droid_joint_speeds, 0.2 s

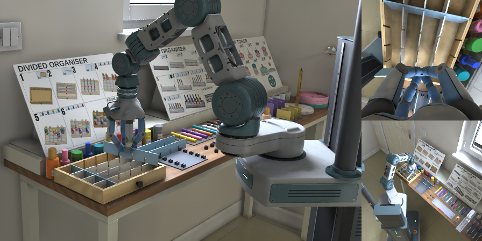R joints -28 69 25 110 0 46 40, 489 -161 87, 0 0 -100, 16 -99 0, 5, tips 0 -12 157, 13 0 157, 0 12 157, -12 0 157. Torso joints 589. Base. Camera 512 1222 589, -13 -95 -29, -99 12 5

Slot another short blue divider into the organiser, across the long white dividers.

[0.02, -0.02, 0.04, -0.06, 0.00, 0.02, 0.42, 1.00, 0.000, 0.000, 0.000, 0.000, 0.000, 0.000, 0.000, 0.000, 0.000, 0.000, 0.000, 0.000, 0.000, 0.000, 0.000, 0.00]
